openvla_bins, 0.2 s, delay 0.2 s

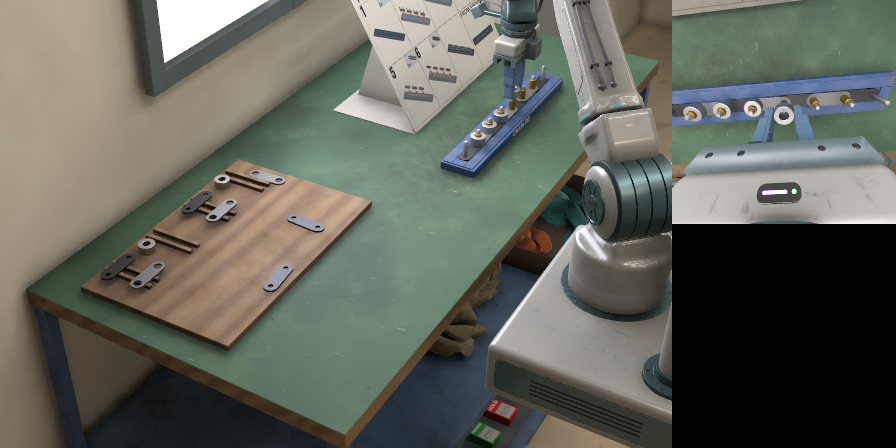R 348 -267 2072, 2 81 58, 53 -50 68, 27. Base. Camera 1058, -2 -82 -58

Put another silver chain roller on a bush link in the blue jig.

128 130 129 128 128 128 40 128 128 128
